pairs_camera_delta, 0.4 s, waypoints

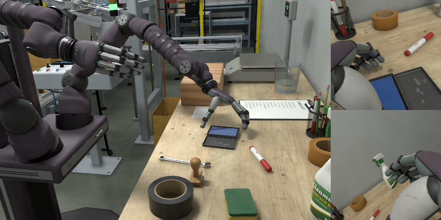R -92 -132 818, 86 21 46, 43 18 -89, 114, tips 15 -24 137, 21 109 141, 4 109 141, -13 110 136, -28 111 118. L 209 61 1101, -5 99 -15, -93 0 37, 114, tips 15 32 133, 21 -117 136, 4 -117 136, -13 -118 132, -29 -118 114. Camera 519, -7 -93 -37

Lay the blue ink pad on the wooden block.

R: position x=+0 y=+0 z=+0 rotation rx=+0.0 ry=+0.0 rz=-0.1 | L: position x=+2 y=+28 z=+11 rotation rx=+0.0 ry=-0.5 rz=-0.1 thumb thumb_x=+0 thumb_y=+0 thumb_z=+0 index index_x=+0 index_y=+0 index_z=+0 middle middle_x=+0 middle_y=+0 middle_z=+0 ring ring_x=+0 ring_y=+0 ring_z=+0 little little_x=+0 little_y=+0 little_z=+0
